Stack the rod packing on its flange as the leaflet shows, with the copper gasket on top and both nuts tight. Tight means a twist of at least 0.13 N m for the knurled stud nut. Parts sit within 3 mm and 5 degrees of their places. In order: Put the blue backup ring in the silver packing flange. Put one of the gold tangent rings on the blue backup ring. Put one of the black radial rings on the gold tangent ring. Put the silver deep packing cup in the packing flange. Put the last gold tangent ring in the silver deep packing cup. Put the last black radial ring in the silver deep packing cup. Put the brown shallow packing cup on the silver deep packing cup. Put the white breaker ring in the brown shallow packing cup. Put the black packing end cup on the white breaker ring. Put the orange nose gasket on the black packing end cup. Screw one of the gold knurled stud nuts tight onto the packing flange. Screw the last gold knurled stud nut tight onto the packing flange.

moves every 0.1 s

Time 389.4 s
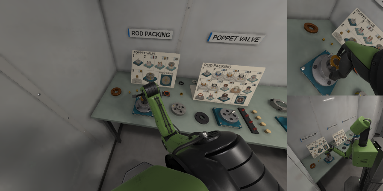C549 R500634359500600501484499599027t516518607i516577608m507544563r490542556e537632287 E474549

R500506500
R500506499
R500507499
R500508499
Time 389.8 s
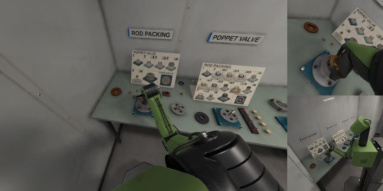C549 R500636359500600502484498599027t516519607i516577608m507544563r490542556e538632286 E474549

R500509498
R500509498
R500508498500499500500
R501508498
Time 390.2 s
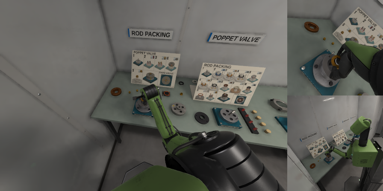C549 R500638359500600502484498599025t515520606i516577607m507544563r490542556e539633285 E474549

R500500500500500500500
R501499499
hold
R501500499499500500500
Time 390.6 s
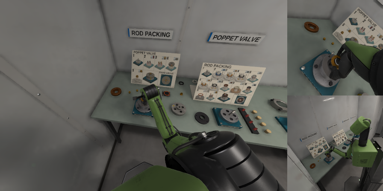C549 R500637359500600502484498599026t516520606i516577607m507544563r490542556e539633285 E474549

R500500499
hold
hold
hold
R500499501
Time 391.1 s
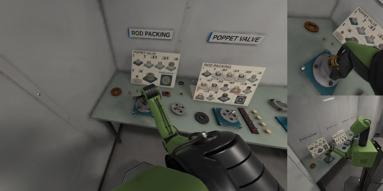C549 R500637359500600501484499599026t515520606i516577607m507544563r490542556e538633285 E474549

R500499503
R500501503500500500500
R500503502
R500505502
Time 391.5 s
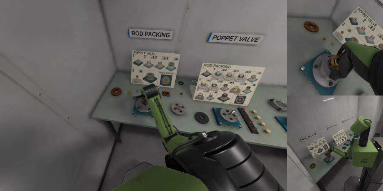C549 R500638360500600502484498599026t516520606i516576607m507544563r490542556e538633286 E474549

R500505502
R500505502
R500500502
hold
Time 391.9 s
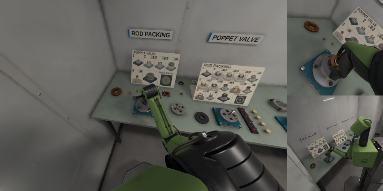C549 R500637360500600501484499599026t516520606i516576607m507544563r490542556e538633286 E474549

hold
hold
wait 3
R500500503500501500500
R501500504
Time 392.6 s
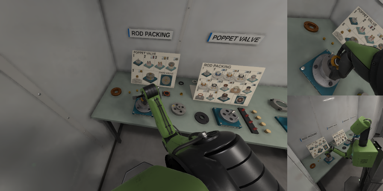C549 R500637360500600501484499599026t517519607i516576607m507544563r490542556e538633286 E474549

R501501504
R500503504
R500504503
R500505503
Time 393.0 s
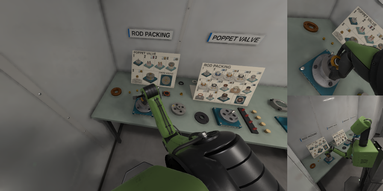C549 R500638361500600502484498599026t517519606i516576607m507544563r490542556e539633287 E474549

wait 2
R500504503
R500502503
R500500503
hold
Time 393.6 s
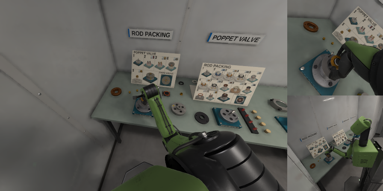C549 R500637360500600502485498599026t517519607i516576607m507544563r490542556e539633286 E474549

R500502503
R500504503t498519494m500501499r500501500
R500505503
hold
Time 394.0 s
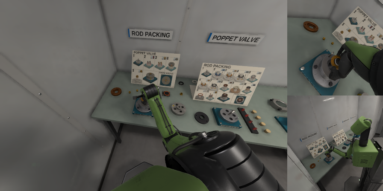C549 R500638361500600502485498599026t517519606i516576607m507545562r490543556e539633287 E474549

hold
R500504503500500500500
R500502504
R500500504
R500502504
R500504504
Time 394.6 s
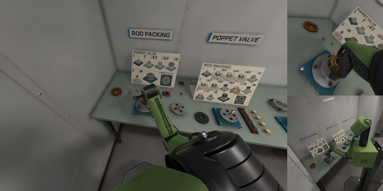C549 R500638360500600502485498599027t517519607i516575607m507545562r490543556e539633286 E474549

hold
hold
R500503504
R500500503
R500499503
